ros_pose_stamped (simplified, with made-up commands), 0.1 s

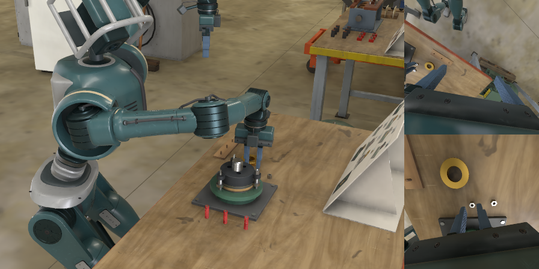R 482 2 39, 0 0 -100, 98 -19 0, 24. L 325 328 295, 0 0 -100, 0 100 0, 110. Base. Camera 371 -1418 822, -3 90 -44, 100 4 2
right_pose: {position: {x: 0.4819, y: 0.0020, z: 0.0390}, orientation: {x: 0.771, y: 0.636, z: 0.000, w: 0.001}}
right_gripper: {position: 0.0238}
left_pose: {position: {x: 0.3254, y: 0.3282, z: 0.2947}, orientation: {x: -0.001, y: 1.000, z: 0.000, w: 0.000}}
left_gripper: {position: 0.1100}
base: {forward: 0.0000, left: 0.0000, turn_left: 0.000}

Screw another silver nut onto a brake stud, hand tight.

right_pose: {position: {x: 0.4819, y: 0.0020, z: 0.0370}, orientation: {x: 0.769, y: 0.640, z: 0.000, w: 0.001}}
left_pose: {position: {x: 0.3255, y: 0.3281, z: 0.2945}, orientation: {x: -0.001, y: 1.000, z: 0.000, w: 0.000}}
